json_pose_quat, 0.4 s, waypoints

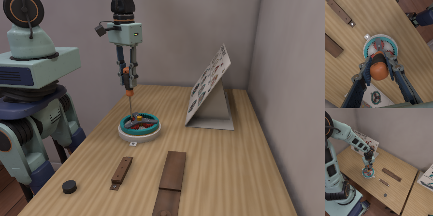R 342 27 222, 0 0 -100, -90 44 0, 31. Base. Camera 600 -701 466, -17 89 -42, 98 19 -1
{"arm": {"position": [0.342, 0.027, 0.222], "rotation": [0.001, 0.527, -0.850, -0.002], "gripper": 0.031}, "base": [0.000, 0.000, 0.000]}

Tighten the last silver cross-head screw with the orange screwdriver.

{"arm": {"position": [0.346, 0.027, 0.223], "rotation": [0.000, 0.841, -0.540, 0.000], "gripper": 0.020}}
